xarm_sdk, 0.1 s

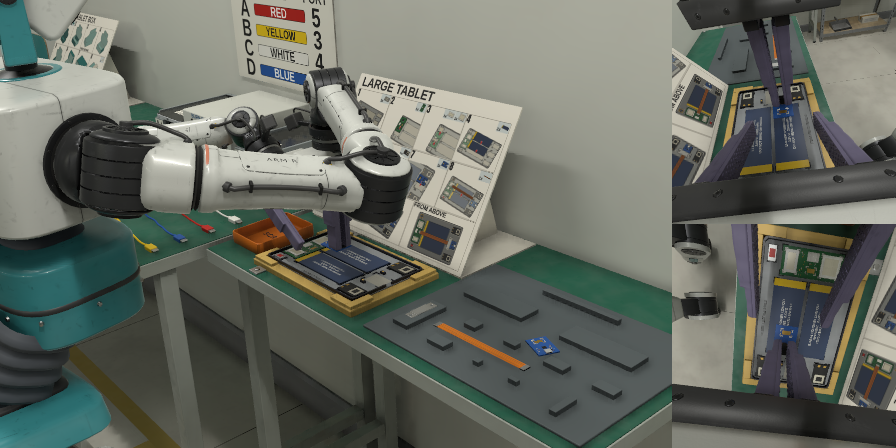R 480 -157 73, 0 0 -100, 99 -15 0, 8. L 489 -101 69, -12 -81 -58, -99 15 0, 86. Base. Camera -445 -1085 654, 65 65 -39, 69 -72 -7
right.set_servo_cartesian([480.2, -156.6, 73.2, 179.8, 0.1, 81.5])
right.set_gripper_position(55)
left.set_servo_cartesian([489.1, -101.1, 68.6, 179.9, -54.7, -98.5])
left.set_gripper_position(570)
base.move(0.0, 0.0, 0.0)

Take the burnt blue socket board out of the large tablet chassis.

right.set_servo_cartesian([482.2, -144.6, 72.2, 180.0, -0.1, 81.5])
right.set_gripper_position(48)
left.set_servo_cartesian([485.0, -109.7, 70.6, 179.9, -54.7, -98.5])
left.set_gripper_position(304)
